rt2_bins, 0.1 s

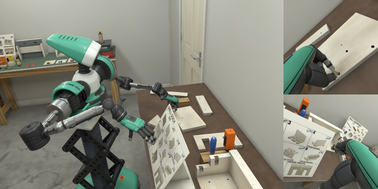R 449 -352 297, 17 -3 -99, 98 -8 17, 96, tips 15 -12 123, 21 106 124, 4 106 125, -13 107 122, -28 104 102. L 513 273 55, 3 2 -100, -94 -34 -4, 0, tips 15 -37 124, 16 -56 125, 6 -44 68, -10 -41 60, -21 -40 54. Base. Camera 699 -1136 971, -25 84 -48, 97 24 -8

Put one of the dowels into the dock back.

0 128 128 128 128 128 128 0 128 128 128 128 128 128 128 128 128 128 128 128 128 128 128 128 128 127 127 128 128 255 128 128 128 128 128 128 128 128 128 128 128 128 128 128 128 128 128 128
